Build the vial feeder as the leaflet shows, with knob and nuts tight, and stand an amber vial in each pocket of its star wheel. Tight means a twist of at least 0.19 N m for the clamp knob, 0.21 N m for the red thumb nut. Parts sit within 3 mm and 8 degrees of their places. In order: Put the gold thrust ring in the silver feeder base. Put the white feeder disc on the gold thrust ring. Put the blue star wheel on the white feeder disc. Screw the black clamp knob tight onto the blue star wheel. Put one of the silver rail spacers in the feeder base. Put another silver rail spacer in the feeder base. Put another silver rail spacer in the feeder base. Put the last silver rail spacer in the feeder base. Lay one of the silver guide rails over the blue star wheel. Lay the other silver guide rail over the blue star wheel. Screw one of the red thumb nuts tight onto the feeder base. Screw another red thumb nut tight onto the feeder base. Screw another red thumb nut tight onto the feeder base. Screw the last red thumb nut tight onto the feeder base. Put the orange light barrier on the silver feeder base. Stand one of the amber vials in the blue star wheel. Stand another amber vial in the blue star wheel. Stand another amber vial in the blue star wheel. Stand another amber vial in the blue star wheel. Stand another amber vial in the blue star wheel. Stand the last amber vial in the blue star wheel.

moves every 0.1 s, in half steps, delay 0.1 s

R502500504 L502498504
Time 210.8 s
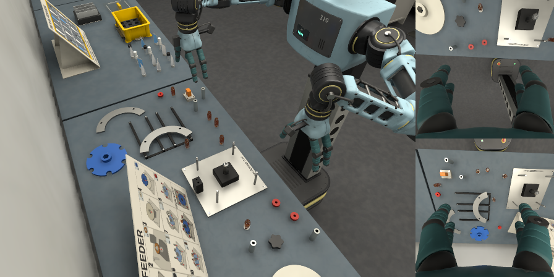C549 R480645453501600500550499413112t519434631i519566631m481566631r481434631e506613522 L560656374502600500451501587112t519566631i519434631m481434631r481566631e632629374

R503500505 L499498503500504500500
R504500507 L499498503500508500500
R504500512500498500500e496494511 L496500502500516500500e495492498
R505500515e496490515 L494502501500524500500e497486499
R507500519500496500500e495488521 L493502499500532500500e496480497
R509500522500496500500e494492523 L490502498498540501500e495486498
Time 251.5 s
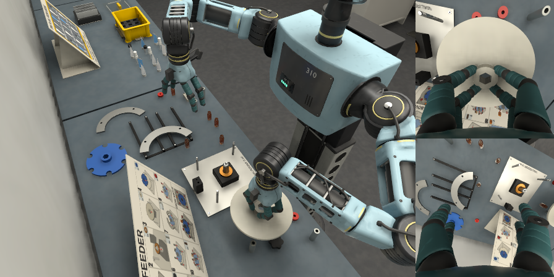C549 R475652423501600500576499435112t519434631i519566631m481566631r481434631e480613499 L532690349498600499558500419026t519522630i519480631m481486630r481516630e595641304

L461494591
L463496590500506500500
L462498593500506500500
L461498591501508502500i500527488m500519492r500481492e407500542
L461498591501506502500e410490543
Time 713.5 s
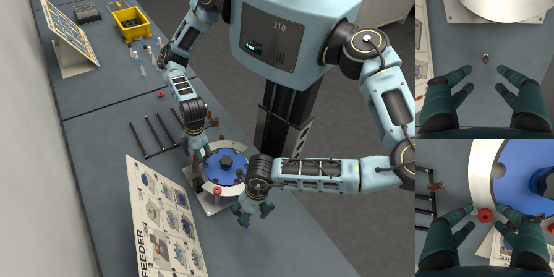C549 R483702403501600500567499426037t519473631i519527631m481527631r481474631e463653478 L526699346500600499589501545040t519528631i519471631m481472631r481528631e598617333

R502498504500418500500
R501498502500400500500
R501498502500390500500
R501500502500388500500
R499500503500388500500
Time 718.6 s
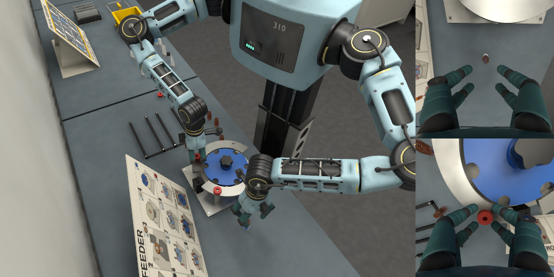C549 R483704404501600500518499402021t519482631i519519631m481519631r481481631e441616459 L526699346500600499589501545040t519528631i519471631m481472631r481528631e598617333

R503498501500570500500t500505500i500495500m500495500r500504500
R501498502500598500500t500505500i500495500m500495500r500504500
R501498502500610500500t500505500i500495500m500495500r500504500
R499500503500616500500t500505500i500495500m500495500r500504500
R499500503500618500500t500505500i500495500m500495500r500504500
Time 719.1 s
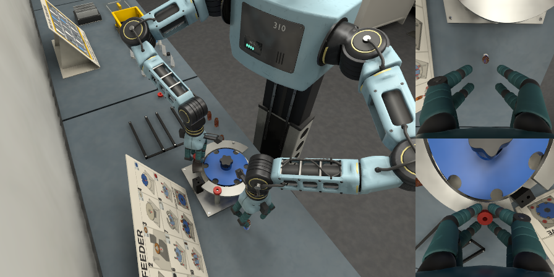C549 R483703405501600499467500405007t519489631i519512631m481512631r481486631e441619461 L526699346500600499589501545040t519528631i519471631m481472631r481528631e598617333

R501500502500618500500t500506500i500495500m500495500r500504500
R501500502498618501500t500503500i500495500m500495500r500504500
R501500502498618501500t500500499i500495500m500500499r500504500e505518511
R499500503500618500500t500504498i500497499m500496498r500502499
R499500503500618500500t500507497i500493497m500490496r500507497
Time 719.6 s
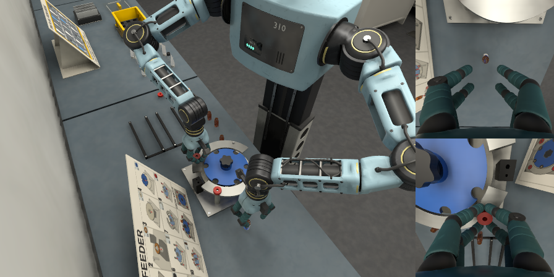C549 R484703405500600499409500458000t519492632i519507632m481510632r481491631e442624464 L526699346500600499589501546040t519528631i519471631m481472631r481528631e598617333

R499500503500618500500t500511496i500489494m500485494r500511495
R500500504501618502500t500510496m500485494r500511495
R501500502500616500500t500509496i500489494r500511495
R501500502500616500500m500488494
R501498502498618501500
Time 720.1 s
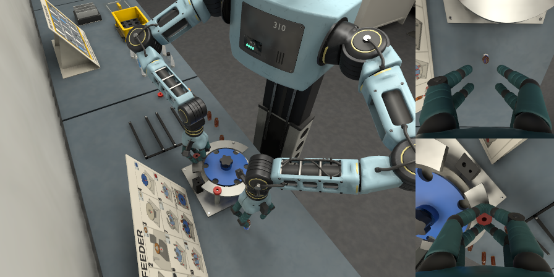C549 R485704405500600500406500535000t519497630i519504630m481505630r481493630e444628466 L526699346500600499589501545040t519528631i519471631m481472631r481528631e598617333

R501498502499618503500
R502498504501618502500
R501498502500618500500
R503498501500618500500
R501498502500618500500
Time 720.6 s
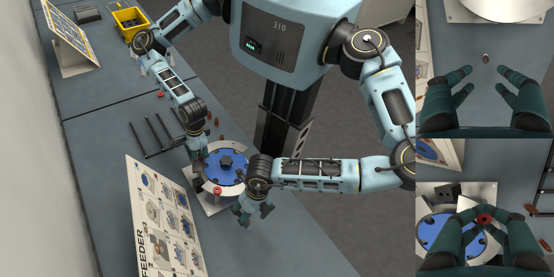C549 R486704405499600500460499592000t520497630i519504630m481504630r481494630e446633469 L526699346500600499589501545040t519528631i519471631m481472631r481528631e598617333

R501498502500618500500
R500498500500618500500
R500500500500618500500
R500498500500618500500
R498498501500618500500
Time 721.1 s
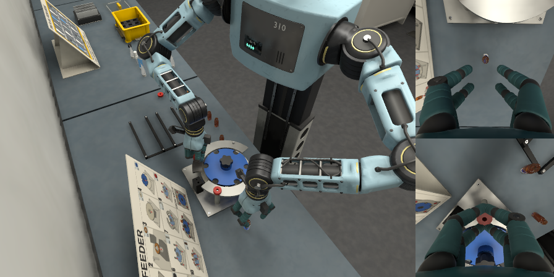C549 R486704404500600501538499592000t520498630i519505630m481504630r481494629e450639472 L526699346500600499589501545040t519528631i519471631m481472631r481528631e598617333

R498498501501618502500
R498500501501618502500
R500500500501618502500
R500500500498618501500
R500500500498616501500
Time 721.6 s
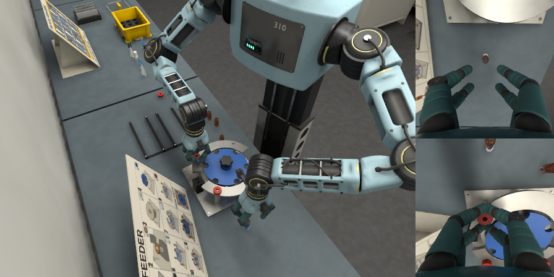C549 R485704403500600502593499537000t520498629i519505630m481504630r481495629e454644474 L526699346500600499589501545040t519528631i519471631m481472631r481528631e598617333

R500500500498616501500
R500500500500618500500
R501500502500618500500
R501500502500618500500
R501500502500612500500
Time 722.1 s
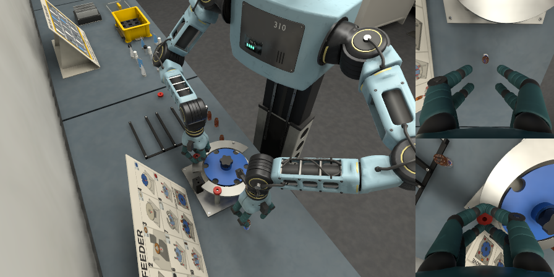C549 R484704403501600501591499459000t520498630i519505630m481504630r481495629e460650476 L526699346500600499589501545040t519528631i519471631m481472631r481528631e597617333

R499500503500582500500
R499500503500548500500
hold
Rt499504499i500493497m500495498r500504498
hold
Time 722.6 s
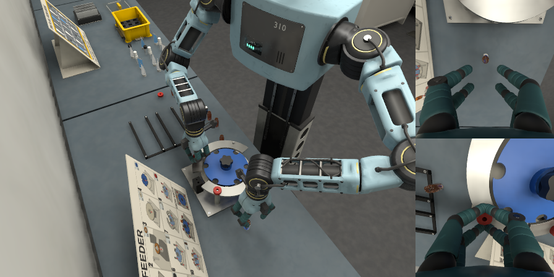C549 R483704403502600501565499424000t520498630i519505630m481503629r481495629e465654478 L526699346500600499589501545040t519528631i519471631m481472631r481528631e597617333

Rt499504498m500494497
Ri500492497m500493497r500505498
Rt499498499i500499498m500500498r500499499
Rt499485501i500511500m500513501r500488501
Rt499479502i500520501m500521502r500480502
Rt499479502i500522502m500522502r500479502
Rt499485500i500520501m500518501
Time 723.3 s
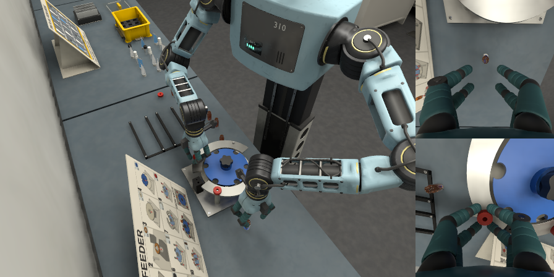C549 R483704403502600501565499424016t519483631i519515630m481516631r481483630e465654478 L526699346500600499589501545040t519528631i519471631m481472631r481528631e597617333

Rt500494500i500508500m500508500r500494500
Ri500502500m500502500
R501498502
R501494502
R501488502500498500500i500499500
R501488502500486500500
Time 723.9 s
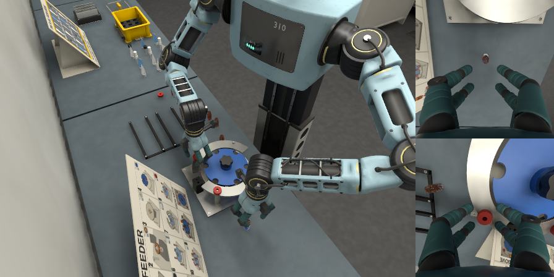C549 R483704403502600501565499424037t519474631i519527631m481526631r481474631e465654478 L526699346500600499589501545040t519528631i519471631m481472631r481528631e598617333

R501492502500470500500
R501496502500442500500
R501498502500418500500
R500498504500400500500
R500498504500392500500
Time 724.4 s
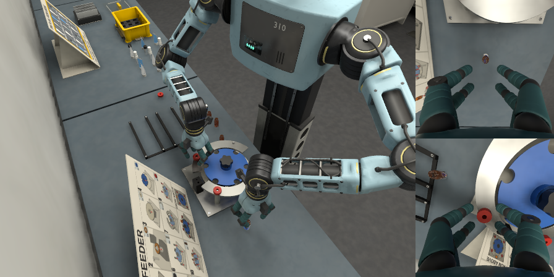C549 R484702403501600501586500448036t519474631i519526631m481526631r481474631e462652477 L526699346500600499589501545040t519528631i519471631m481472631r481528631e598617333

R501498502500388500500
R501500502500388500500
R500500500500388500500
R499500503500388500500
R499498503500388500500
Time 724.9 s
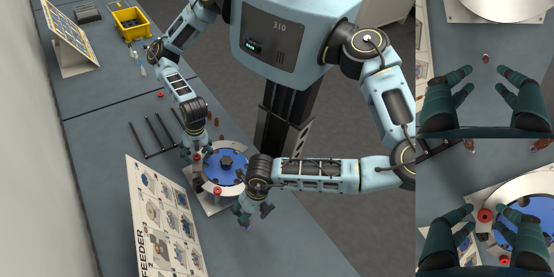C549 R485703403500600501598500521036t519474631i519526631m481526631r481474631e456646475 L526699346500600499589501545040t519528631i519471631m481472631r481528631e598617333

R500498504500388500500
R501498502499388498500
R501500502500388500500
R500500500500388500500
R498500501500388500500
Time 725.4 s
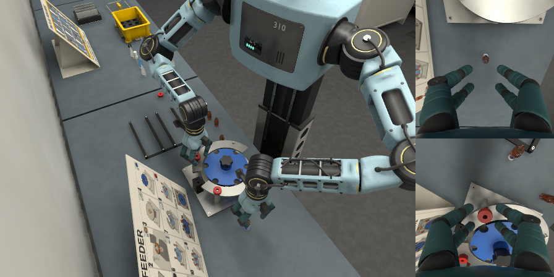C549 R485702403499600501556500583036t519474631i519526631m481526631r481474631e451641473 L526699346500600498589501545040t519528631i519471631m481472631r481528631e598617333

R499500503500388500500
R499498503500388500500
R502498504500388500500
R501498502500388500500
R502498504500388500500
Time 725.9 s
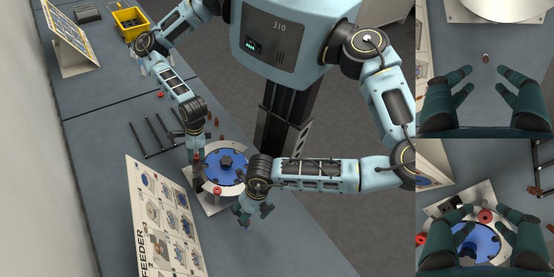C549 R486703404498600500483500599036t519474631i519526631m481526631r481474631e448636470 L526699346500600499589501545040t519528631i519471631m481472631r481528631e598617333

R502500504502388499500
R502498504500388500500
R501498502500388500500
R501498502500388500500
R501500502500388500500
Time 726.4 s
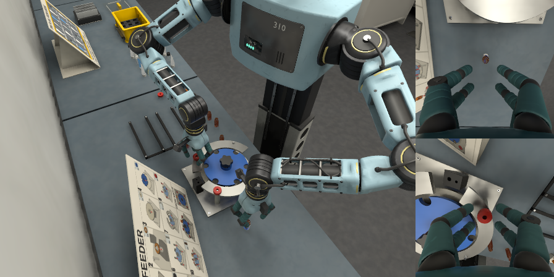C549 R485702405498600499424499565036t519474631i519526631m481526631r481474631e445631468 L526699346500600499589501545040t519528631i519471631m481472631r481528631e598617333

R501500502500388500500
R501498502500388500500
R499498503502388499500
R499498503502388499500
R499498503500386500500
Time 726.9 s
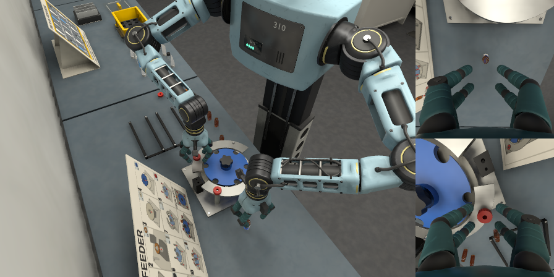C549 R484702405499600499401499487036t519474631i519526631m481526631r481474631e443626465 L526699346500600499589501545040t519528631i519471631m481472631r481528631e598617333

R501500502500386500500
R501498502500388500500
R500498500500388500500
R501498502502388499500
R501500502502388499500
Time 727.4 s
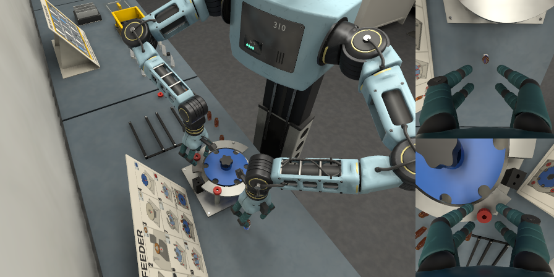C549 R483702405500600499438499422036t519474631i519526631m481526631r481474631e442621463 L526699346500600499589501545040t519528631i519471631m481472631r481528631e598617333

R501500502500388500500
R501500502500392500500
R499502503500408500500
R499504503500430500500
R499506503500458500500
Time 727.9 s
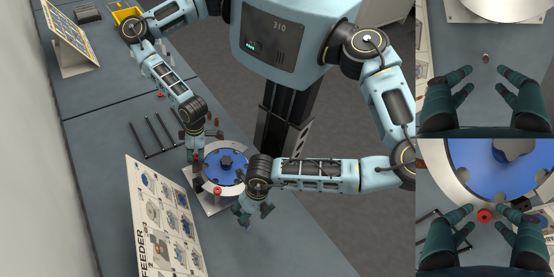C549 R483703404501600499499499400036t519474631i519526631m481526631r481474631e441617460 L526699346500600499589501545040t519528631i519471631m481472631r481528631e598617333

R501506502
hold
hold
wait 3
Rt500505500i500495500m500495500r500505500
R501498502
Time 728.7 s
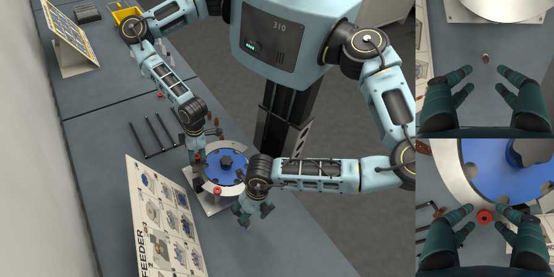C549 R483704404501600500517499402036t519474631i519526631m481526631r481474631e441617459 L526699346500600499589501545040t519528631i519471631m481472631r481528631e598617333

Rt500505500i500495500m500495500
Rt500505500i500495500m500495500r500505500
R502498504t500505500i500495500m500495500r500504500
R502498504500506500500t500505500i500495500m500495500r500504500
R501500502500534500500t500505500i500495500m500495500r500504500
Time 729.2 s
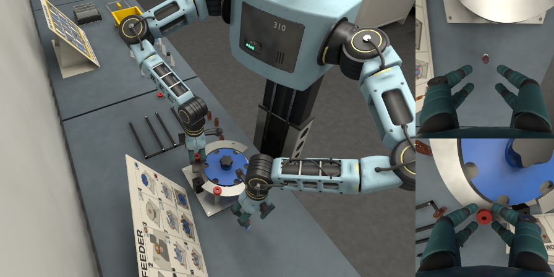C549 R483703404501600500517499402022t519481631i519520631m481520631r481480631e441616459 L526699346500600499589501545040t519528631i519471631m481472631r481528631e598617333

R501500502500570500500t500505500i500495500m500495500r500504500
R499500503500598500500t500505500i500495500m500495500r500504500
R499498503500612500500t500506500i500495500m500495500r500504500
R499500503500616500500t500505500i500495500m500495500r500504500
R499500503500616500500i500495500m500495500r500504500
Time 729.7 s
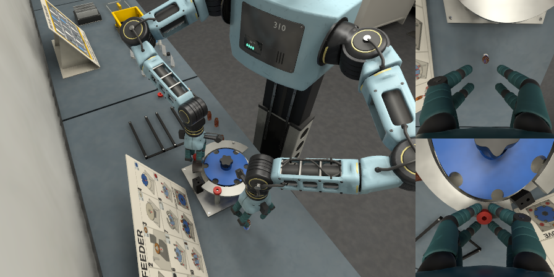C549 R483703405501600500474500403008t519489631i519513631m481513631r481485631e442619461 L526699346500600499589501545040t519528631i519471631m481472631r481528631e598617333

R500500504498618501500t500500499i500495500m500495500r500504500
R501500502498618501500i500495500m500495500r500504500
R501500502498618501500i500501500m500499499r500504500
R501500502500618500500t500503499i500498499m500496498r500502499
R501500502500618500500t500507498i500494497m500491496r500506497
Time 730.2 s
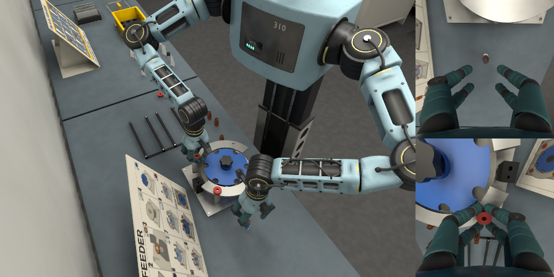C549 R484703405500600499413500451001t519490631i519507631m481508632r481490631e443624464 L526699346500600499589501545040t519528631i519471631m481472631r481528631e598617333

R501500502500618500500t500509497i500489495m500486494r500511495
R501498502500618500500t500508497i500488495m500486494r500511495
R501498502498616501500
R503496501498616501500t499506497m500488494r500510495
R503496501498618501500i500491495r500511495e507518510
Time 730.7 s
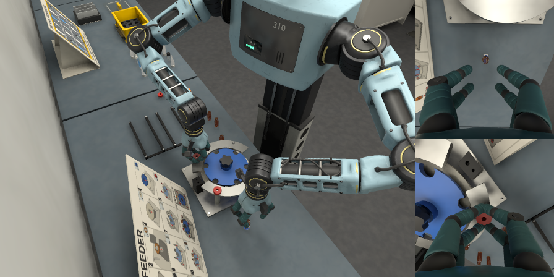C549 R485704405500600499404500529000t519495629i519503629m481505631r481492630e444629467 L526699346500600499589501545040t519528631i519471631m481472631r481528631e598617333

R503496501500618500500t499505498
R503496501500618500500
R503496501500618500500
R503496501500618500500
R501496502500618500500
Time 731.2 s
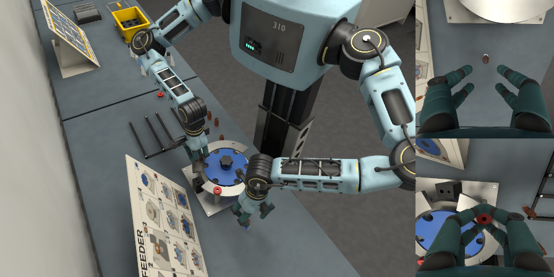C549 R486704405499600500454500589000t519496629i519503630m481505631r481493630e446633469 L526699346500600499589501545040t519528631i519471631m481472631r481528631e598617333

R501496502501618502500
R501496502501618502500
R501496502501618502500
R501496502500618500500t500505498
R500498500498618501500
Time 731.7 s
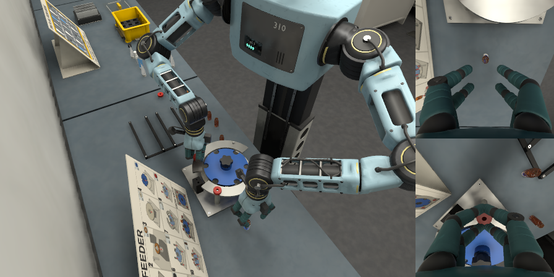C549 R486704404499600501531499595000t519496630i519503629m481505630r481494630e450639472 L526699346500600499589501546040t519528631i519471631m481472631r481528631e598617333

R500498500498618501500
R500498500500618500500t499505498
R500498500500618500500m500488495
R500498500500616500500
R500498500500616500500
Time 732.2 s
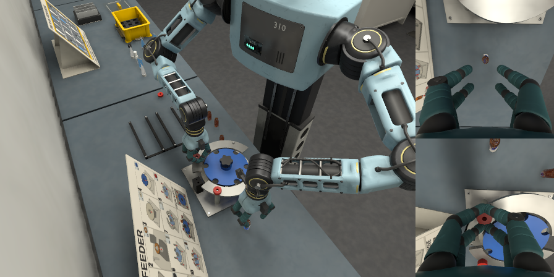C549 R485704403500600501590499544000t519497629i519503629m481505630r481494629e454644474 L526699346500600499589501545040t519528631i519471631m481472631r481528631e598617333

R500498500500618500500
R499498503500618500500
R499498503501618502500
R499498503501618502500t499505498i500489495m500488494r500510496
R499498503501612502500
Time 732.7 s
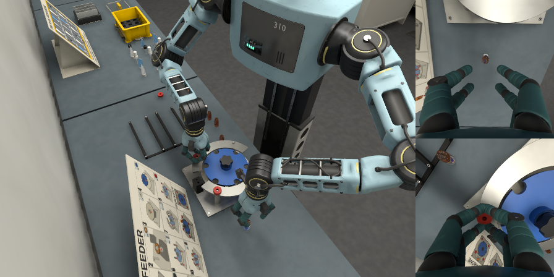C549 R484704403501600501594499466000t519497630i519503629m481504631r481495629e460650477 L526699346500600499589501545040t519528631i519471631m481472631r481528631e598617333

R499498503498582501500
R499498503498548501500t499506497
Rm500488494r500510495
hold
R499498503500500500500
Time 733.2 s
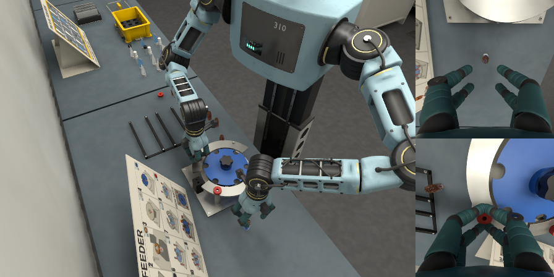C549 R483704403501600500565499424000t519496630i519503630m481504631r481495630e465654478 L526699346500600499589501545040t519528631i519471631m481472631r481528631e598617333

hold
Rr500509495
Rt499498499i500498497m500497497r500502498
Rt499485502i500514501m500513501r500487501
Rt499476502i500525502m500524501r500477502
Rt499476502i500527502m500525501r500476502
